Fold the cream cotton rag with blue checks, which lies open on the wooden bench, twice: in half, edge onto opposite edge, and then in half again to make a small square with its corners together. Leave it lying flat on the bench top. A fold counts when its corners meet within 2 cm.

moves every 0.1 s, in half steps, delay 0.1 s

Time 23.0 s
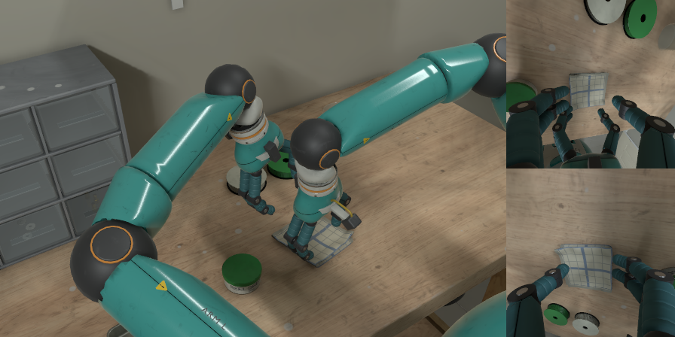C537 R527664415507598519426518435063t500459646i512540646m488539646e592592432 L509647428529595515569469565063t500540645i512461647m488460647e463608353

R518530512483502518500 L506476523481500521500
R508532506490500510500 L501486520481500521500
R503530502 L499494512485500514500
R502524501 L499498504
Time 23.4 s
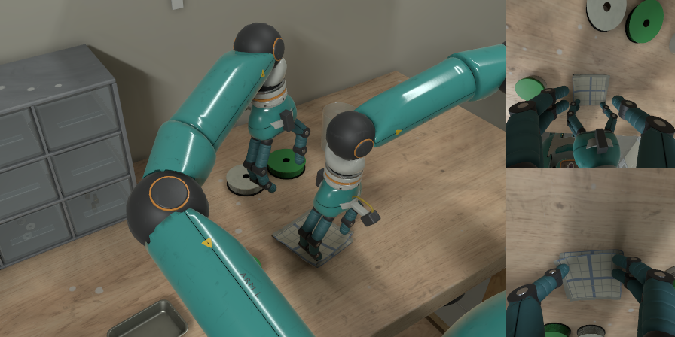C537 R531670418493600506424499435063t500459646i512540646m488539646e604598441 L510641433514599500572490568063t500540645i512461647m488460647e477601365

R500516500
L500500500502500501500
R500508500498500499500
Ri500501501
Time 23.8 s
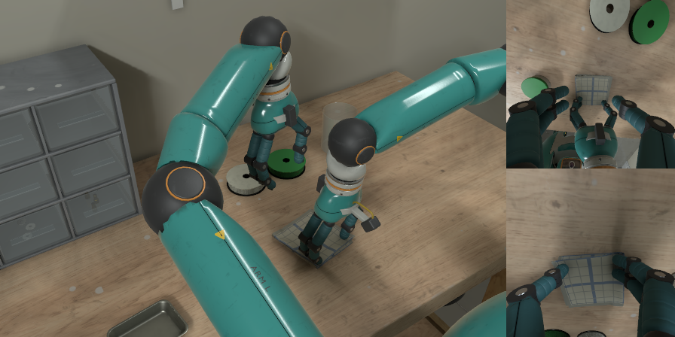C537 R531673418493600506424498435063t500459645i512539646m488539646e604599441 L510641434511599498573494568063t500540645i512461647m488460647e479601367

hold
R500496500t500501500
R500478500
R501450498
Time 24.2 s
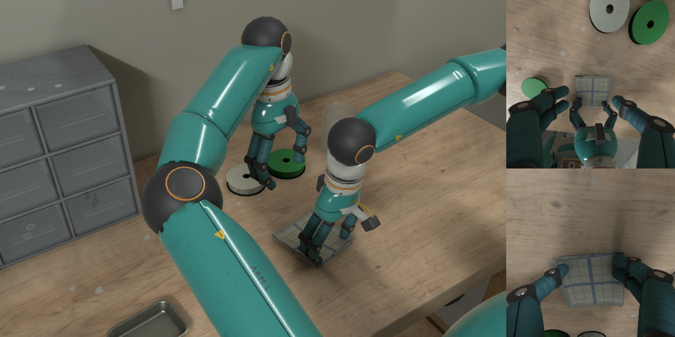C537 R531672418493600506424498435063t500459645i512539647m488539646e604599441 L510641434511599498573494569063t500540645i512461647m488460647e479601367

R505422496
R508410491
R511408488e519456479
R512420486
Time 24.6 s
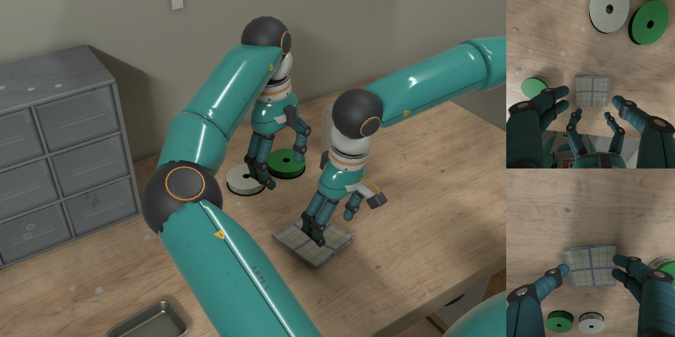C537 R532658417493600506424498435063t500460645i512540647m488539646e607593439 L510641434511599498573494568063t500540645i512461647m488460647e479601367

R513434485500500500500
R508460491
R504484498
R500498500
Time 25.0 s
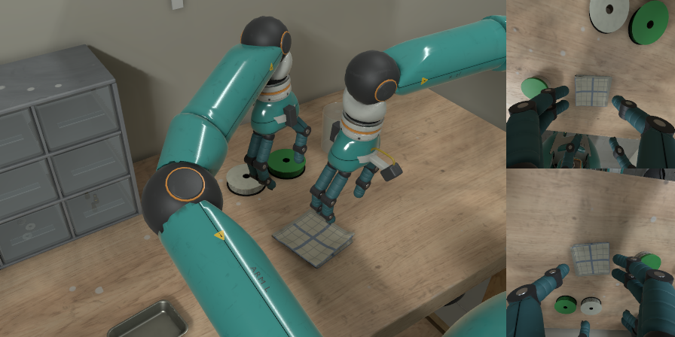C537 R535643414492600506424498435063t500460645i512540647m488539646e610587436 L510641434511599498573493569063t500540645i512461647m488460647e479601367

hold
hold
hold
hold
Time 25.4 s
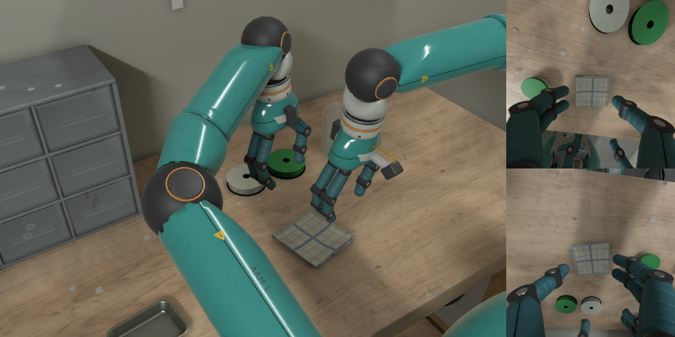C537 R535643414493600506424498435063t500460645i512540647m488539646e610586436 L510641434511599498573494569063t500540645i512461647m488460647e479601367

hold
hold
hold
hold
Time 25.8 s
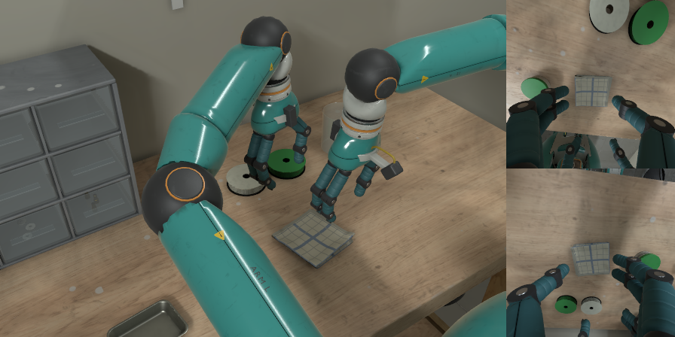C537 R535643414493600506424498435063t500460645i512540647m488539646e610586436 L510641434511599498573494568063t500540645i512461647m488460647e479601367

done
